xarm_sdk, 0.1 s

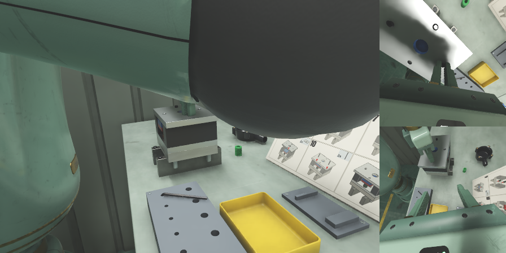R 511 -116 248, -23 67 -70, 95 32 0, 70. L 417 53 170, 0 0 -100, 49 -87 -1, 9. Base. Camera 265 -479 287, 26 92 -27, 95 -29 -7
right.set_servo_cartesian([510.8, -115.9, 247.8, 179.9, -45.2, 108.7])
right.set_gripper_position(538)
left.set_servo_cartesian([417.4, 53.4, 170.3, -179.7, 0.1, 29.2])
left.set_gripper_position(69)
base.move(0.0, 0.0, 0.0)

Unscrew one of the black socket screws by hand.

right.set_servo_cartesian([510.8, -116.5, 247.8, 179.9, -45.2, 108.7])
left.set_servo_cartesian([416.9, 52.4, 171.3, -179.8, 0.0, 42.8])
left.set_gripper_position(4)
base.move(0.1, 0.2, 0.0)
